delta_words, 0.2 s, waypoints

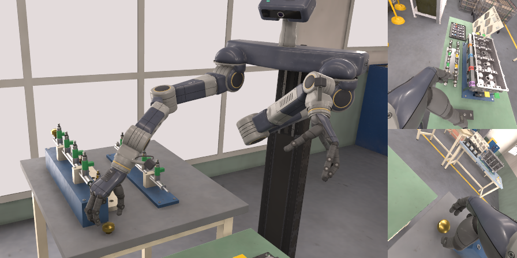R -223 591 985, 0 100 1, -72 0 -69, 59, tips 15 9 124, 23 84 126, 6 84 125, -10 40 66, -21 39 60. L 311 374 932, -64 68 -36, -72 -36 59, 96, tips 15 12 123, 21 -106 124, 4 -106 125, -13 -107 122, -28 -104 102. Base. Camera 647, 1 31 95, 100 -4 0

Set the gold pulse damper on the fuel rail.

R down 4 tipaway 0 close 2t500504500i500496500m500496500r500500500l500500499 L right 0 tipaway 0 B500500500
